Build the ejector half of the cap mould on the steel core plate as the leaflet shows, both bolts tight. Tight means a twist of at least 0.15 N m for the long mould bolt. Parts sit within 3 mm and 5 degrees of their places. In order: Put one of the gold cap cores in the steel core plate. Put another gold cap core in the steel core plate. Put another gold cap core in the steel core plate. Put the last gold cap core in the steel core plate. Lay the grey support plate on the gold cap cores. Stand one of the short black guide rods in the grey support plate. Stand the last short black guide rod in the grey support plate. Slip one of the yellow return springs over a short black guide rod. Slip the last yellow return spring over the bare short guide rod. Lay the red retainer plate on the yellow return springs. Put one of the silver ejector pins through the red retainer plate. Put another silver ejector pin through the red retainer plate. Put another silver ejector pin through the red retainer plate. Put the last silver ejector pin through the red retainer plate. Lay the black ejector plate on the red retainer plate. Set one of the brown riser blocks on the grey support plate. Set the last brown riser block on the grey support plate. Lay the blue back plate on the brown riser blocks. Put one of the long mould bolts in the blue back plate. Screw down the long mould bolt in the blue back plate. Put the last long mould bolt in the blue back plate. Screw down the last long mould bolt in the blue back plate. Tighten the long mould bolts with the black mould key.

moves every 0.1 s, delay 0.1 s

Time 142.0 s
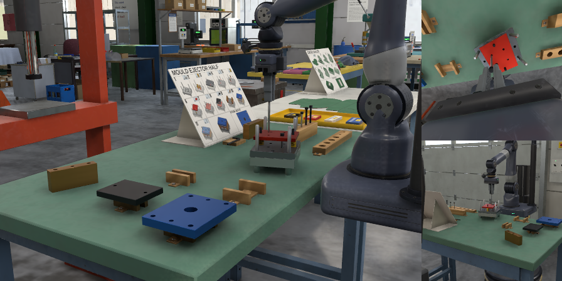C514 R540556575501600500546499589010e603460531

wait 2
R500501500
R500504500
R500505500
R501505500
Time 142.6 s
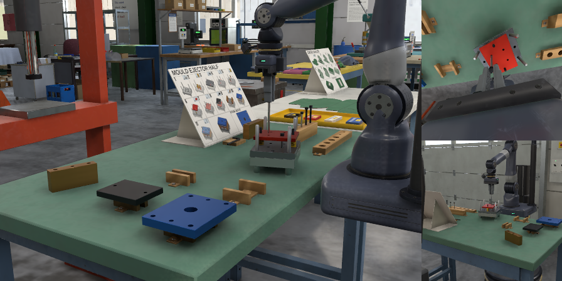C514 R540557575501600500546499589010e602460532

R501506500
R501506500
hold
hold
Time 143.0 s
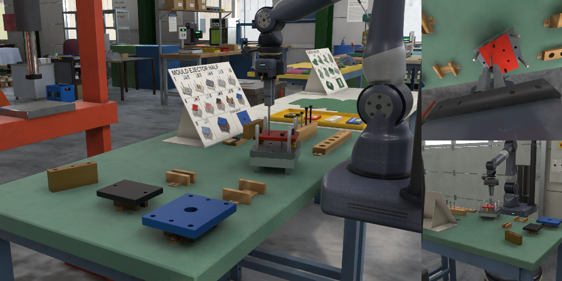C514 R540560575501600500546499589010e601460532

hold
R500507500
R500515500
R500523500
